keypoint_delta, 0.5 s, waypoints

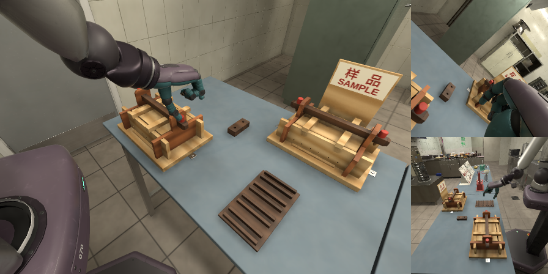R -37 261 405, 31 94 12, 65 -30 70, 43, tips 15 7 124, 15 87 125, 6 43 74, -10 40 66, -22 39 59. Base. Camera 487, 0 67 74, 100 0 0

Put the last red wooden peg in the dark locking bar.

done
